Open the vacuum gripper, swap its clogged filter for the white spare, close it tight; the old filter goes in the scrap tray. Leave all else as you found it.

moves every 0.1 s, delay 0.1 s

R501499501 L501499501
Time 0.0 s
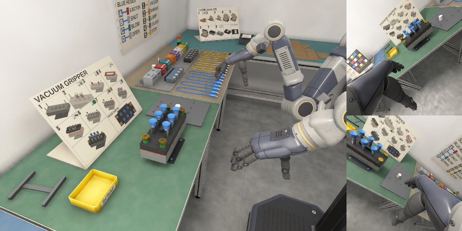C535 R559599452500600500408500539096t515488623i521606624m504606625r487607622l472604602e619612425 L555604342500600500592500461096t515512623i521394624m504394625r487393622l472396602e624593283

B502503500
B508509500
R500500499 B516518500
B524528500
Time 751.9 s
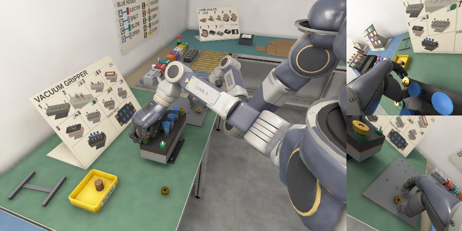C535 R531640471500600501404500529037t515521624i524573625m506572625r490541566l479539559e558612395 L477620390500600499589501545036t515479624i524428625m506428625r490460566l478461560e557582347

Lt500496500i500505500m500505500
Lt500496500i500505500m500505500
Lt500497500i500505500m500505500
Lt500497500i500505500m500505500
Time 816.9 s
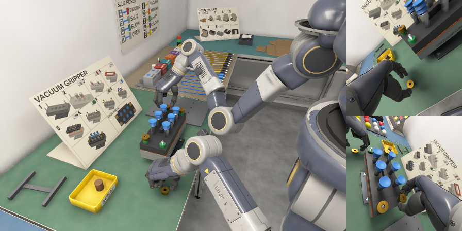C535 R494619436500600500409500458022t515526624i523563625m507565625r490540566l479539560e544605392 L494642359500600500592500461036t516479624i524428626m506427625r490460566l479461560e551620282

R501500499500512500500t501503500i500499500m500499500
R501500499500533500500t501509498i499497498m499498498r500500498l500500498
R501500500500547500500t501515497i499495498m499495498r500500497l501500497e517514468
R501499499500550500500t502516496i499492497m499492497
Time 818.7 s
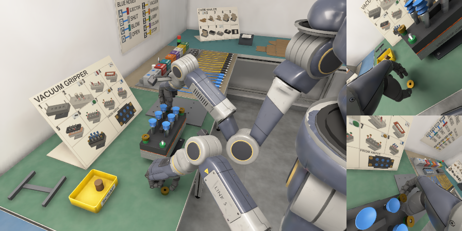C535 R493619437500600501458499591021t515528624i525562626m507565625r490541558l478540552e553611369 L494642359500600500592500461036t516479624i524428626m506427625r490460566l479461560e551620282

Rt500494500i500509500m500506500r500500502l501500502
Ri499510500
Ri499506500r500500502l500500504
Rr500500502
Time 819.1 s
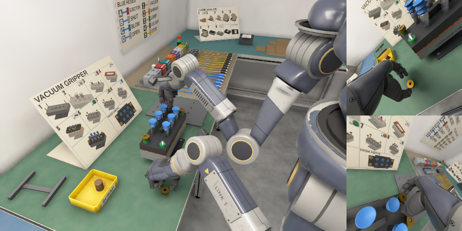C535 R494619437500600501458499591033t515523624i524571626m507571625r490541560l479540554e553611369 L494642359500600500592500461036t516479624i524428626m506427625r490460566l479461560e551620282

Rt500500501r500500502l500500503
R501499499500488500500r500500502
R501500499499468500500r500500502l500500502
R501500500499454500500r500500502
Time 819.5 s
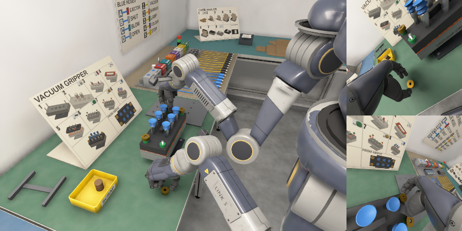C535 R493620436500600501451500587036t515522624i524572625m507572625r490541562l478540558e554612370 L494643359500600500592500461036t516479624i524428626m506427625r490460566l479461560e551620282

R501499500500449500500r500500502
R501498500500449501500r500500502e486494521
R501498499500449501500
R500498499500448501500
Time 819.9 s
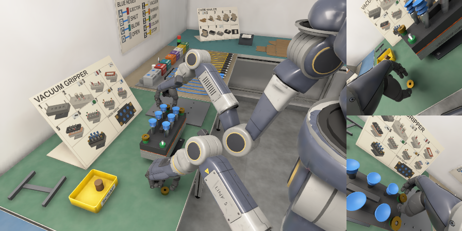C535 R494620436501600500405501532035t515522625i524572625m507572625r490541565l478540559e552611378 L494642359500600500592500461036t516479624i524428626m506427625r490460566l479461560e551620282

R500499499500448500500
R501498500500461500500
R502498500499482501500
hold
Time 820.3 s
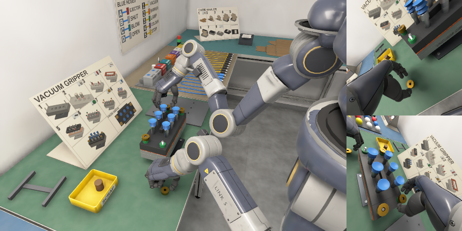C535 R494619436500600501408501461035t515522625i524572625m507572625r490541566l478540559e544606391 L494643359500600500592500461036t516479624i524428626m506427625r490460566l479461560e551620282

R501499498500500500500
hold
Rt500506500i500495500m500495500
hold
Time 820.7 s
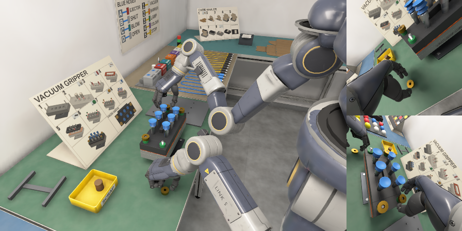C535 R494619436500600500409500458035t515522625i524572625m507572625r490541566l478540559e544605392 L494642359500600500592500461036t516479624i524428626m506427625r490460566l479461560e551620282

Rt500506500i500494500m500495500
Rt500505500i500494500m500495500
Rt500500499i500494500m500495500
Ri500494500m500495500
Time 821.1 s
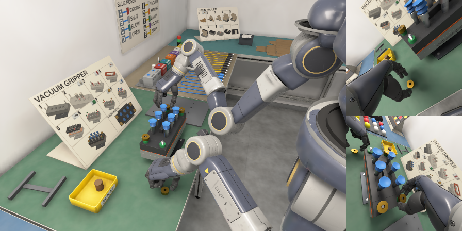C535 R494619436500600500409500458023t515527625i524565626m507566625r490541566l478540559e544605392 L494642359500600500592500461036t516479624i524428626m506427625r490460566l479461560e551620282

Ri500494500m500499500
Rt500501500i500498500m500499500
Rt501509498i499497498m499496498
Rt501516497i499495498m499493497r500500497l501500498
R501500499500511500500t501515496i499494498m500493497e501502490
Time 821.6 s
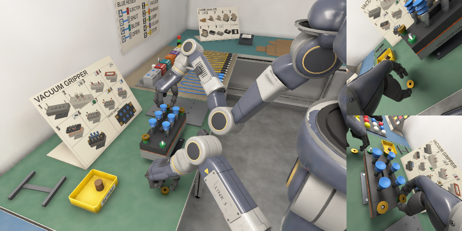C535 R494619436500600500409500458020t515527624i524560626m506563626r490541566l478540559e544605392 L494643359500600500592500461036t516479624i524428626m506427625r490460566l479461560e551620282

R500500499500532500500i499493498m500492497r500500497l501501497
R500500499500547500500r500500497
R501500499500551500500t501515496l500500498
R501500499500551500500t502517495i498492497m499490496r500500497l500500498
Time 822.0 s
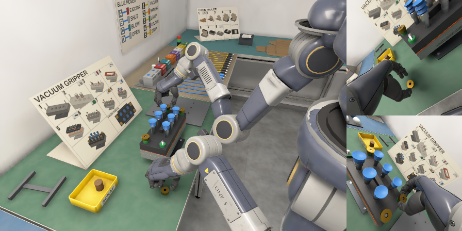C535 R494619436500600500400500499018t514528624i524560625m507563625r490541562l479540556e548609383 L494642359500600500592500461036t516479624i524428626m506427625r490460566l479461560e551619282

R502500499500551499500t503518495i498491497m499489496l500500498e514507474
R502500499501551499500t504519494r500501497l500501498
R502500499501551499500m500488495l500501498
R502500499501540500500t502518494i498490496r500501498l500501498
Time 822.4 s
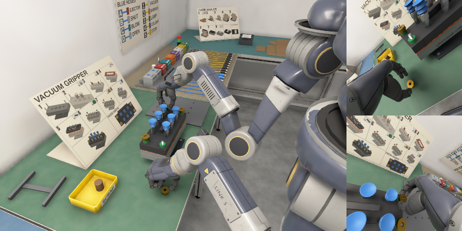C535 R493619436500600500428500570017t515530624i524560626m506563626r490541559l479541553e554612372 L494643359500600500592500461036t516479624i524428626m506427625r490460566l479461560e551620282

R502500498500519500500
hold
Rt501517495i498489496r500501499
R502500498500500499500
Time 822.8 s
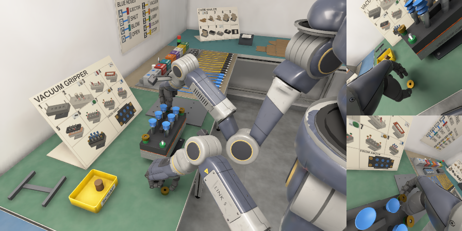C535 R493619437499600500458499591017t515530624i524561625m507563626r490542557l478542551e553611369 L494643359500600500592500461036t516479624i524428626m506427625r490460566l479461560e551620282

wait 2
Rt501509498i499494499m499494498
Rt500500499i500499500m500499500
Rt500499500i500501500m500501500
Rt500497500i500502500m500502500
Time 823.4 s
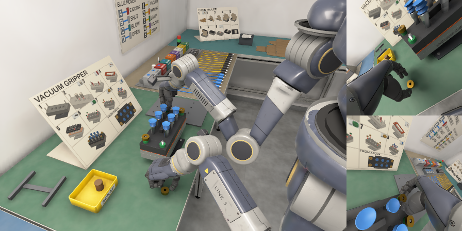C535 R493619437500600501458499591019t515529624i524562626m506564626r490543556l478542551e553611369 L494642359500600500592500461036t516479624i524428626m506427625r490460566l479461560e551620282

Rt500496500i499503499m500503499
Rt500493500i500509499m500507499r500499502l500499501
Rt500495500i499510499m500507499r500499504l500498504
Ri500507500m500504500l500499503
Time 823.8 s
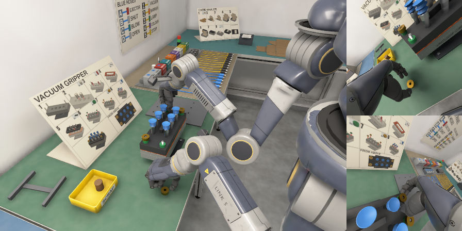C535 R494619436500600500458500591029t515524624i524567625m507569625r490542557l478541552e553611369 L494642359500600500592500461036t516479624i524428626m506427625r490460566l479461560e551620282

Ri500502500r500499506l501499506
Ri500499500m500499500
R501499500500488500500r500499504
R501499500500467500500l500500502
